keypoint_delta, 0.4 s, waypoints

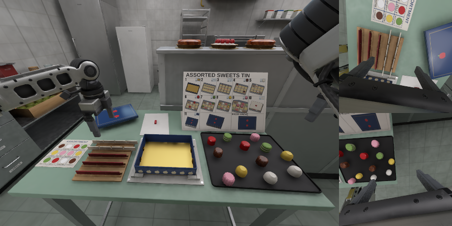R 488 206 304, 0 100 0, 99 0 10, 110. L -259 294 382, 0 100 0, 2 0 100, 110. Base. Camera 1275, 0 54 84, 100 0 0

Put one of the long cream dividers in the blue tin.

L500526500500501446501501554 B500500500
